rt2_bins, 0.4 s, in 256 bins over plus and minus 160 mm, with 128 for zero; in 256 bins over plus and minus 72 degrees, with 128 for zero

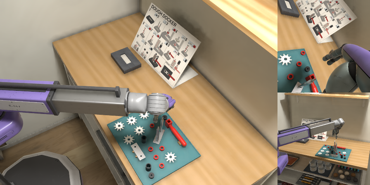R 577 -526 201, 0 0 -100, 93 37 0, 86, tips 15 -3 122, 24 98 121, 6 98 123, -9 31 78, -19 32 71. Base. Camera 29 -940 1172, 45 44 -78, 70 -71 0

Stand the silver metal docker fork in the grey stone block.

0 125 119 100 128 129 129 21 128 128 128 128 128 128 128 128 128 128 128 128 128 128 128 128 128 128
